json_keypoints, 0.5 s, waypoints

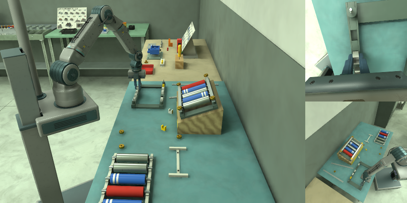R 546 177 895, 0 0 -100, 82 -58 0, 13. Base. Camera -189 -1313 1637, 44 77 -46, 86 -51 -3
{"arm": {"points": [545.7, 176.5, 1015.0, 532.7, 186.3, 895.0, 560.0, 166.9, 895.1]}, "base": [0.0, 0.0, 0.000]}

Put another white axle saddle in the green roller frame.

{"arm": {"points": [546.5, 175.8, 1005.3, 535.8, 183.8, 885.2, 558.2, 167.9, 885.3]}}
